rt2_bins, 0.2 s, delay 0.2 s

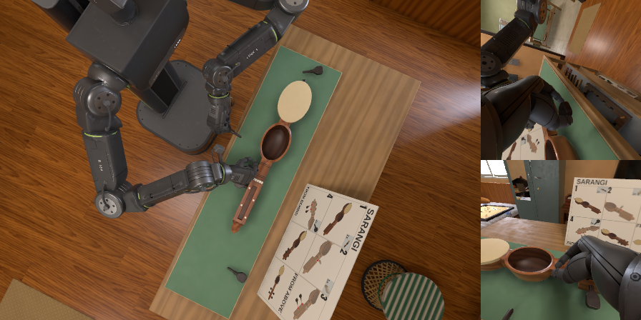R 500 -129 132, 0 62 -79, 100 0 0, 0, tips 13 31 105, 14 46 105, 5 37 62, -8 34 55, -18 33 50. L 364 -77 104, 46 0 -89, 1 100 0, 16, tips 12 -19 105, 13 -58 105, 6 -38 55, -8 -35 48, -18 -35 44. Base. Camera 523 -212 1095, -6 7 -100, 85 52 -1

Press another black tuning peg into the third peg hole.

0 128 128 128 128 128 128 254 128 128 128 128 128 128 128 128 128 128 128 128 128 128 128 128 128 128 128 128 128 252 128 128 128 128 128 128 128 128 128 128 128 128 128 128 128 134 83 132
